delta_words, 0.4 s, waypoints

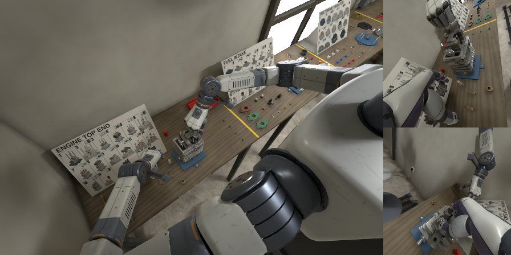R 24 725 436, 0 100 0, -56 0 -83, 0, tips 29 39 124, 21 61 124, 6 44 63, -10 42 57, -21 41 51. L -152 781 297, 0 100 0, -22 0 -98, 81, tips 15 2 124, 24 -95 125, 6 -95 125, -10 -40 66, -22 -39 59. Base. Camera 950, 0 84 54, 100 0 0

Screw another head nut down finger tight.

R up 2 near 3 tipaway 0 open 18t496485500i499507499m500500500r500500500l500500501 L near 1 tipaway 0 open 1t500500500m500500500r500500499l501501500 B500500500
